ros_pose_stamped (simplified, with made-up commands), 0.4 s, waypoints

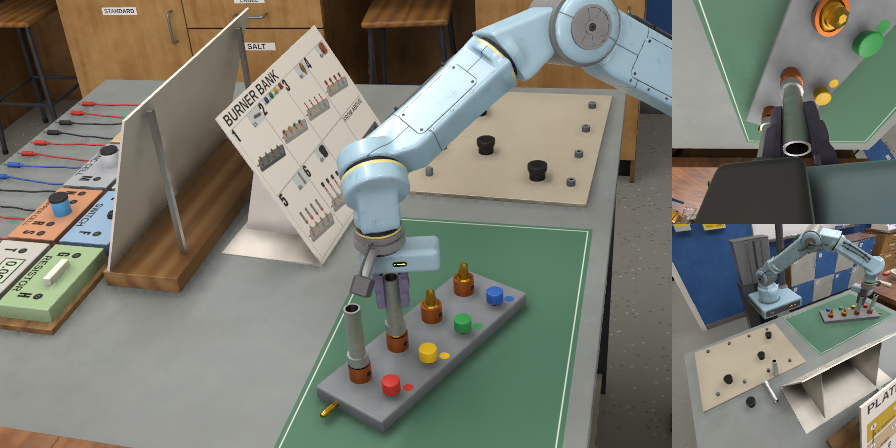R 582 342 110, 0 0 -100, -97 -23 0, 20. Base. Camera 261 1320 860, 31 -80 -52, -95 -30 -11
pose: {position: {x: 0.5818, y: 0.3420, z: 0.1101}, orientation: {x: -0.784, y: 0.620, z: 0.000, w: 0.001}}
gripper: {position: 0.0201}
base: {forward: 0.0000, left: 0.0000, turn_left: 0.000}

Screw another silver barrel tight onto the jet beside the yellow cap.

pose: {position: {x: 0.5815, y: 0.3397, z: 0.1100}, orientation: {x: -0.678, y: 0.735, z: 0.000, w: 0.001}}
gripper: {position: 0.0103}
base: {forward: 0.0000, left: 0.0004, turn_left: 0.000}
